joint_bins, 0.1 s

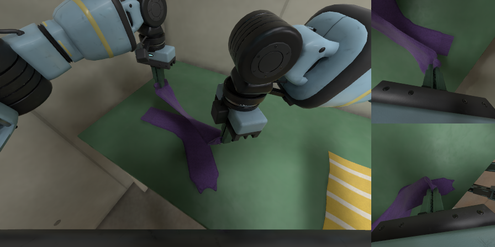R joints 124 31 -78 120 99 -101 -10, 401 -99 957, 0 -1 -100, -98 -19 0, 3. L joints 127 13 -85 60 92 -98 26, 628 90 955, 0 0 -100, 38 92 0, 3. Torso joints 350. Base. Head 0 51. Camera 209 0 1245, 63 0 -78, 0 -100 0

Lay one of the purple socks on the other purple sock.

128 128 128 128 128 128 128 0 128 128 128 129 128 128 128 2 128 128 128 128 128 128
